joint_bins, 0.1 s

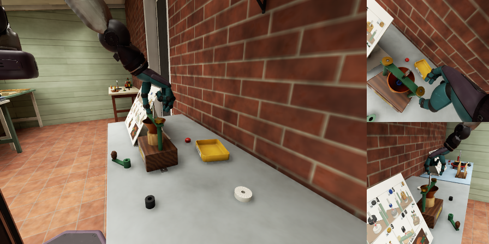R joints 86 57 38 106 154 -2 149, 410 -347 223, 0 1 -100, 98 -20 -1, 46, tips 15 16 124, 24 77 126, 6 77 125, -10 40 66, -21 39 59. Torso joints 918. Base. Camera 93 -791 348, 67 68 -31, 71 -71 -2

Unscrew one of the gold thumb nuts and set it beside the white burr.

128 128 128 128 128 128 128 123 128 128 128 128 128 128 128 128 128 128 128 128 128 128 128 128 128 128 128
